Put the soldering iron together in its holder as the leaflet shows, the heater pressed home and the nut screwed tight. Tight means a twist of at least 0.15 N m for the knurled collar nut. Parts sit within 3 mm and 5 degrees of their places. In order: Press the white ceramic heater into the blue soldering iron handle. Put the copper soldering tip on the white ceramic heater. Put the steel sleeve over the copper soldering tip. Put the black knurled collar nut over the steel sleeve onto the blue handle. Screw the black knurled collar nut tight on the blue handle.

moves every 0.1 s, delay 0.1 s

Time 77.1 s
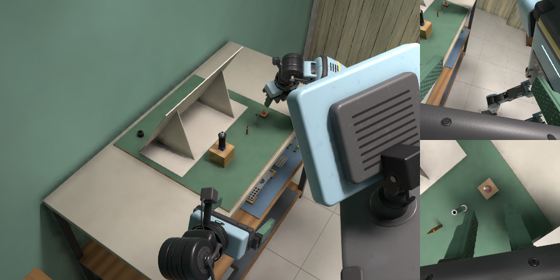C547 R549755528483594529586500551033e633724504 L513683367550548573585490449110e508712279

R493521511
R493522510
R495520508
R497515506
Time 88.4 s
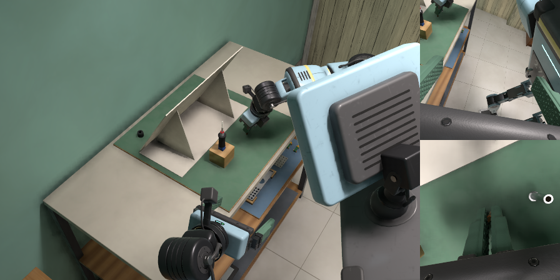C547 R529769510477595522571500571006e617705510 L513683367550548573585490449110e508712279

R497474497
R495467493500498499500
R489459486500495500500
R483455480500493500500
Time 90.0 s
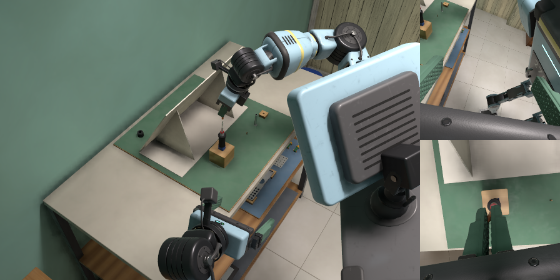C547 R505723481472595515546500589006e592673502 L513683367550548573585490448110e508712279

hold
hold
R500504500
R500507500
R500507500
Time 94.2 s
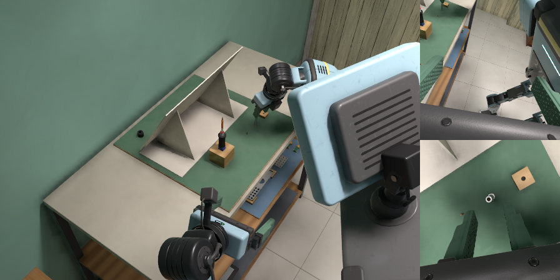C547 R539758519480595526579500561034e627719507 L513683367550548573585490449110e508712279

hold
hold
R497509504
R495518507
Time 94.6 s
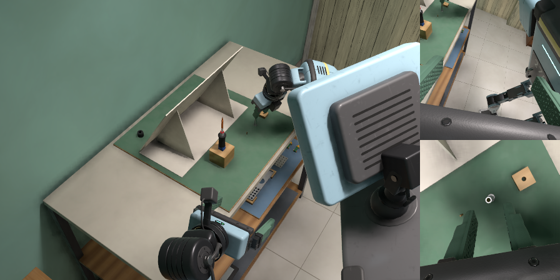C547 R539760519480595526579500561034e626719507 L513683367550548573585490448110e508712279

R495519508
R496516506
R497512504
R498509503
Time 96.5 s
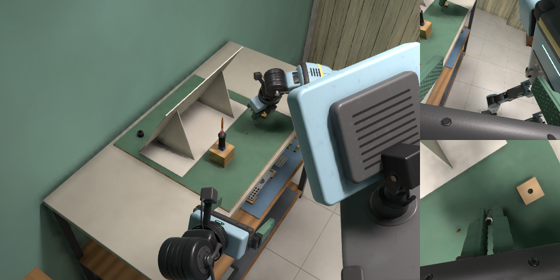C547 R537763522480595526579500561008e625716508 L513683367550548573585490448110e508712279

R491457490499496500500
R487451484499493499500
R483451479500491499500
R481453476500491500500
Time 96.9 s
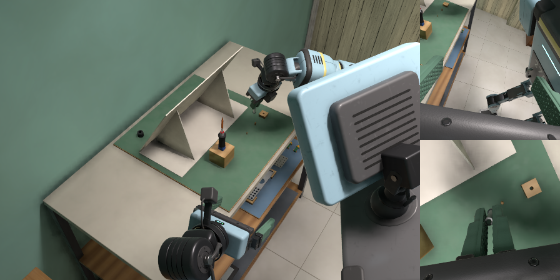C547 R532744517479595524574500567008e619705510 L513683367550548573585490448110e508712279

R479456473499491500500
R477457471499490500500
R476460470500489500500e477461494
R474462468500489501500e476462491
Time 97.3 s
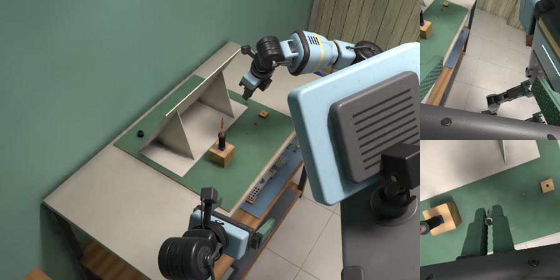C547 R523724505476595520563500577008e609686508 L513683367550548573585490448110e508712279

R473466466500490501500e475462488
R472469464500491501500
R472481464500492500500
R475494468500494500500
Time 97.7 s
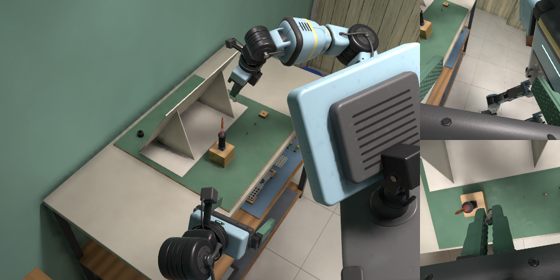C547 R511710490473595517551500586008e597670502 L513683367550548573585490448110e508712279

R483508479499496501500
R492516490499497501500
R498516497
R499511500
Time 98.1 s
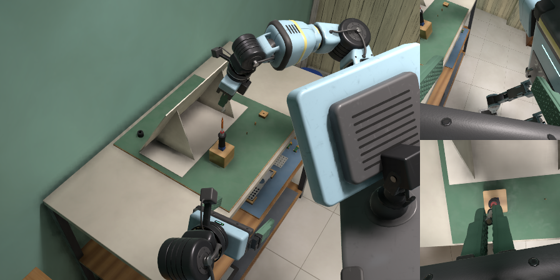C547 R505714482472595514546500589008e593669500 L513683367550548573585490448110e508712279

R500505500
R500502500
hold
hold
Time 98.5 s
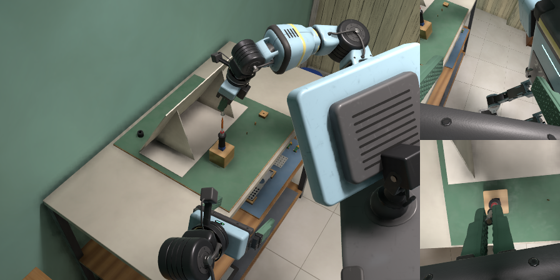C547 R505716482471595514546501589008e593669500 L513683367550548573585490448110e508712279

R500504500
R500509500
R500512500
R501513500
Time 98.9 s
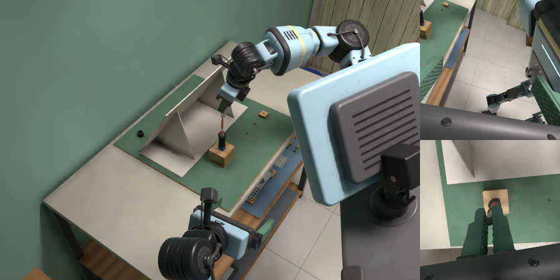C547 R505719482471595514546501589008e593670501 L513683367550548573585490449110e508712279

R501514500
R500516500
R500519500e498509503
R500520500e499510504
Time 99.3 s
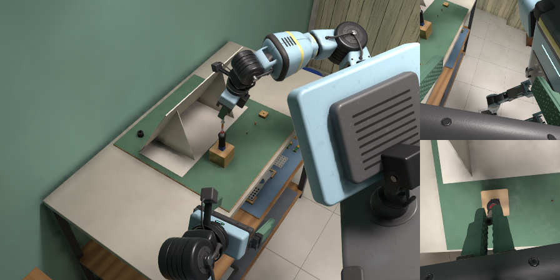C547 R505727482471595514546501589008e592673502 L513683367549548573585490449110e508712279

R500518500
R500516500
R500512500
R500508500
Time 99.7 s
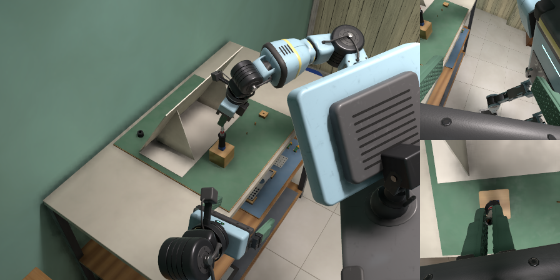C547 R505734482471595514546501589008e592675503 L513683367550548573585490448110e508712279

hold
hold
hold
R500500500501500500514
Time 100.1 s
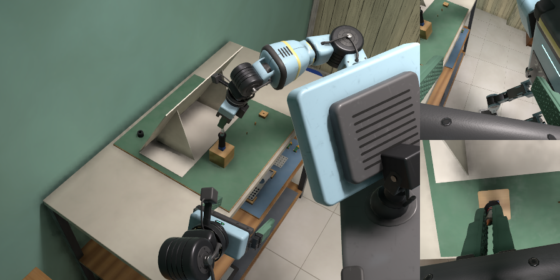C547 R505735481471595514546501589008e592676503 L513683367550548573585490448110e508712279

hold
R500500500500500500500
hold
R501495500500500500505
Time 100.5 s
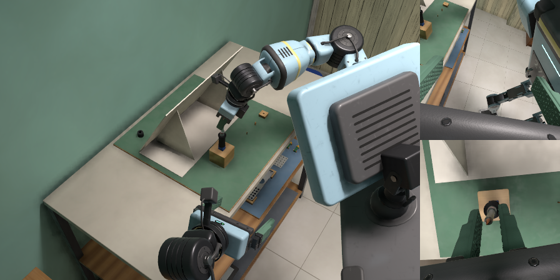C547 R505735481471595515546500589022e592676503 L513683367550548573585490449110e508712279

R504487498
R508477496500501500505
R513467496500502500500
R519459496499503499505
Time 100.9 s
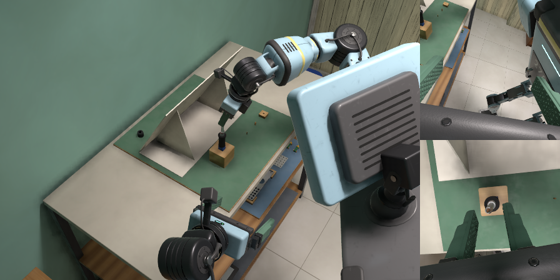C547 R508725480471595515548500588032e595673503 L513683367550548573585490448110e508712279

R523455496499505498500
R526455498499506498505e514493499
R528456499499506498500
R525462500500505499500
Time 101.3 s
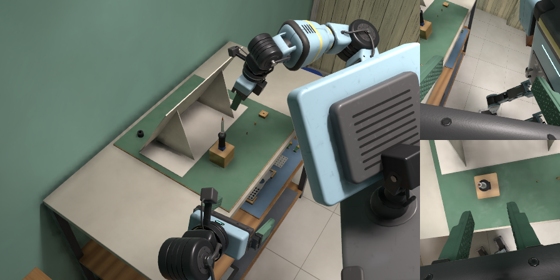C547 R519705479475595516555501584042e602670502 L513683367550548573585490448110e508712279

R520471500500504499500
R513482500
hold
R500499500500500499505
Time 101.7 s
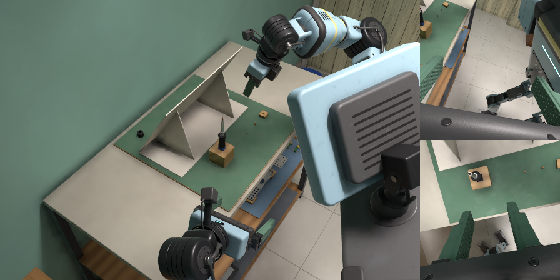C547 R525696479476596517558500582042e605668502 L513683367550548573585490448110e508712279

hold
R500500500
R500500500500500500497
hold
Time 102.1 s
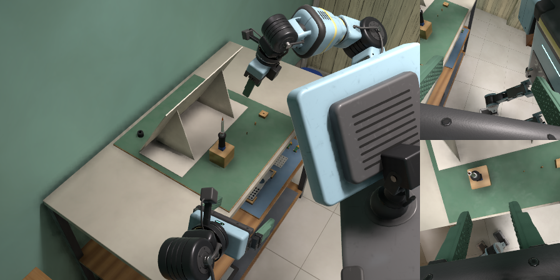C547 R525696479476596517558500582044e605668501 L513683367550548573585490449110e508712279

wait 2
B500498502
B500494506
B500490510
B500486514
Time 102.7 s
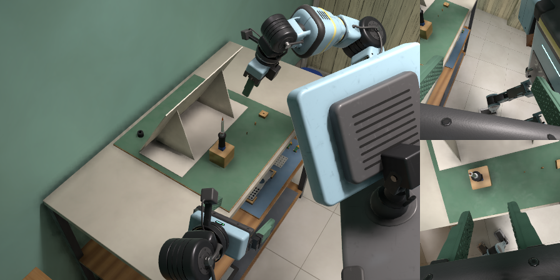C547 R524696479476596517557500582044e603668503 L513683367549548573586490450110e510712280

B500482518
B500479521
B500476524
B500473528
